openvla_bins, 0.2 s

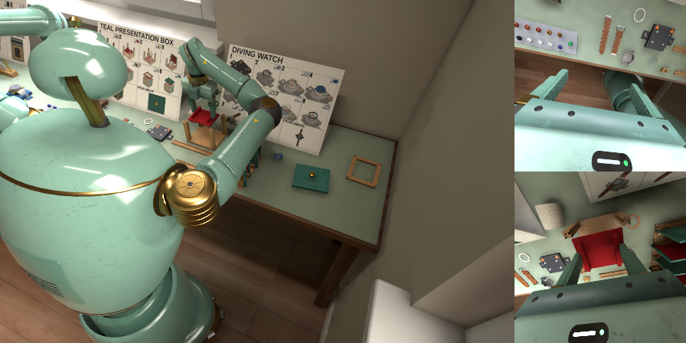R -188 -211 1003, -2 66 75, 92 31 -25, 67. L -572 -268 932, -2 65 76, 91 33 -26, 110. Base. Camera 749, 2 -65 -76

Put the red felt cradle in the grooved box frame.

128 130 130 128 128 128 132 128 128 128 128 128 128 255 128 128 128
